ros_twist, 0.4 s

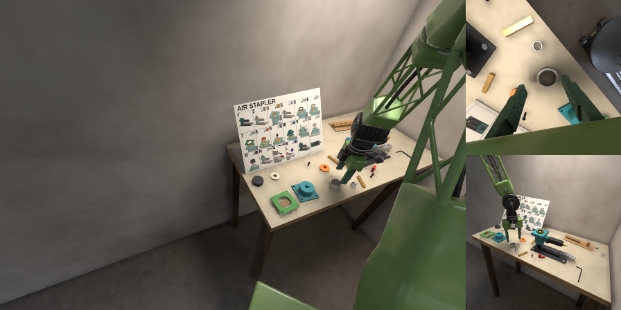R 669 29 56, 0 0 -100, -97 -25 0, 65. Base. Head 23 45. Camera 15 227 692, 65 28 -71, 40 -92 0

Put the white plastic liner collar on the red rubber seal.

twist: {linear: {x: -0.021, y: 0.006, z: -0.024}, angular: {x: 0.00, y: 0.00, z: 0.00}}
gripper: {position: 0.065}
cmd_vel: {linear: {x: 0.000, y: 0.000}, angular: {z: 0.000}}
head: {pan: 0.00, tilt: 0.00}
